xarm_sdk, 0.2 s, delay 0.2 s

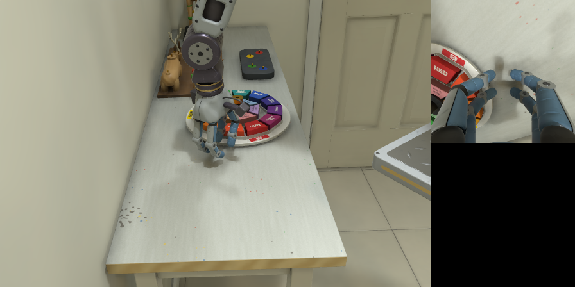R 690 246 35, 5 -13 -99, -33 93 -14, 24, tips 19 -20 146, 18 20 147, -18 20 146, -18 -20 146. Base. Camera 14 685 550, 71 -45 -54, -56 -83 -5
arm.set_servo_cartesian([689.8, 245.6, 34.9, -171.9, 0.1, -160.5])
arm.set_gripper_position(164)
arm.move_thumb(18.8, -19.9, 146.4)
arm.move_index(18.4, 20.3, 146.6)
arm.move_middle(-18.4, 19.9, 146.2)
arm.move_ring(-18.4, -20.3, 146.3)
base.move(0.0, 0.0, 0.0)

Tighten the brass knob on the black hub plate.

arm.set_servo_cartesian([688.6, 250.5, 40.2, -171.9, 0.1, -160.5])
arm.set_gripper_position(248)
arm.move_thumb(18.8, -27.9, 146.4)
arm.move_index(18.4, 27.3, 146.6)
arm.move_middle(-18.4, 27.9, 146.2)
arm.move_ring(-18.4, -27.3, 146.2)
